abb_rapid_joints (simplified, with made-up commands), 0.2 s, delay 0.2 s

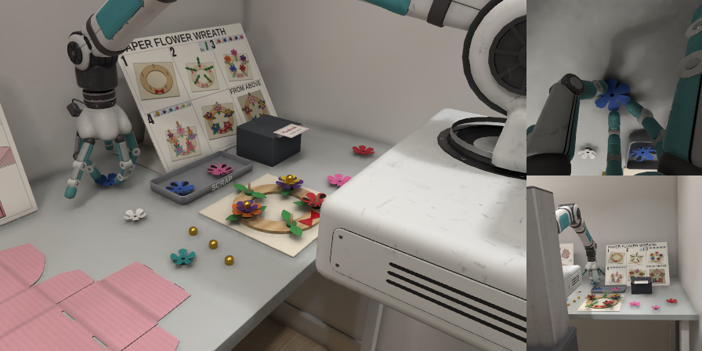R joints -1 67 57 0 56 145, 758 17 23, 0 0 -100, -81 -59 0, 37, tips 0 -28 147, 113 -37 129, 15 21 147, -15 21 146, -113 -36 129. Torso joints 705. Base. Camera 16 496 442, 53 -72 -45, -80 -60 3
MoveAbsJ [-1.2,67.3,57.1,0.3,55.7,144.7], v10, fine, tool0;
g_MoveTo 37.4;
Set_thumb [0.0,-27.9,146.6];
Set_index [112.9,-36.8,129.0];
Set_middle [15.3,20.9,146.8];
Set_ring [-15.5,21.1,146.3];
Set_little [-112.7,-36.5,129.1];
Set_torso [705.0];
Set_base [0.0,0.0,0.0];

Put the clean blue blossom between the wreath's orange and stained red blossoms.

g_MoveTo 34.0;
Set_thumb [0.0,-27.7,146.2];
Set_index [112.4,-36.3,128.8];
Set_middle [11.3,15.4,146.5];
Set_ring [-16.0,21.5,146.3];
Set_little [-112.4,-36.8,129.4];
